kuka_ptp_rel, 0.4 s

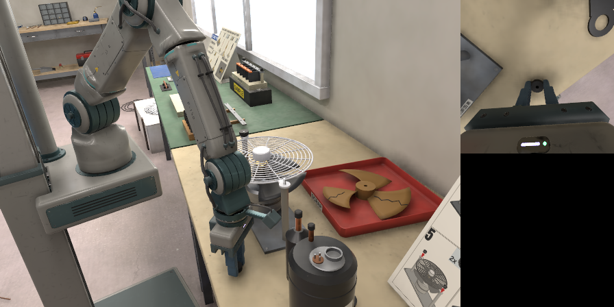R joints 63 44 -10 110 14 28 -30, 214 -451 16, -1 0 -100, -80 -60 0, 24. Torso joints 513. Camera -35 -970 560, 40 80 -44, 87 -48 -8

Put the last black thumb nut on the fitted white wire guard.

PTP_REL {A1 -0.80, A2 -3.90, A3 -1.05, A4 0.40, A5 -1.23, A6 3.54, A7 0.04}
GRIP(14.4)
